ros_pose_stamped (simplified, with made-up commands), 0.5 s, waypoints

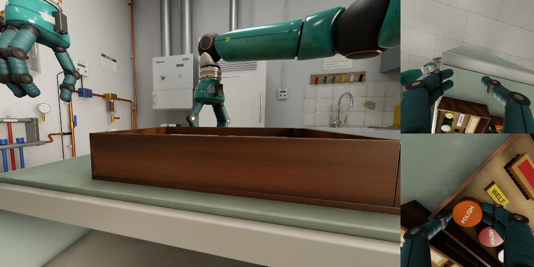R 598 -93 900, -2 4 -100, 43 -90 -4, 52, tips 0 -36 145, 12 33 146, -12 33 146. L 508 226 996, 0 0 -100, 98 -19 0, 51, tips 0 35 146, 12 -33 147, -12 -33 147. Base. Camera 182 -13 943, 99 -14 -9, -14 -99 0
right_pose: {position: {x: 0.5975, y: -0.0935, z: 0.9001}, orientation: {x: -0.976, y: -0.219, z: 0.006, w: 0.021}}
right_gripper: {position: 0.0517}
right_thumb: {thumb_x: 0.0000, thumb_y: -0.0355, thumb_z: 0.1454}
right_index: {index_x: 0.0115, index_y: 0.0330, index_z: 0.1464}
right_middle: {middle_x: -0.0115, middle_y: 0.0335, middle_z: 0.1464}
left_pose: {position: {x: 0.5078, y: 0.2260, z: 0.9965}, orientation: {x: 0.770, y: 0.638, z: 0.000, w: 0.002}}
left_gripper: {position: 0.0513}
left_thumb: {thumb_x: 0.0000, thumb_y: 0.0350, thumb_z: 0.1456}
left_index: {index_x: 0.0115, index_y: -0.0335, index_z: 0.1466}
left_middle: {middle_x: -0.0115, middle_y: -0.0335, middle_z: 0.1468}
base: {forward: 0.0000, left: 0.0000, turn_left: 0.000}

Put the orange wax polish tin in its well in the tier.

right_pose: {position: {x: 0.5976, y: -0.0935, z: 0.9092}, orientation: {x: -0.976, y: -0.219, z: 0.006, w: 0.022}}
right_gripper: {position: 0.0557}
right_thumb: {thumb_x: 0.0000, thumb_y: -0.0360, thumb_z: 0.1452}
right_index: {index_x: 0.0115, index_y: 0.0362, index_z: 0.1464}
right_middle: {middle_x: -0.0115, middle_y: 0.0357, middle_z: 0.1464}
left_gripper: {position: 0.0517}
left_thumb: {thumb_x: 0.0000, thumb_y: 0.0353, thumb_z: 0.1459}
left_index: {index_x: 0.0115, index_y: -0.0338, index_z: 0.1467}
left_middle: {middle_x: -0.0115, middle_y: -0.0338, middle_z: 0.1469}
base: {forward: 0.0000, left: 0.0001, turn_left: 0.000}
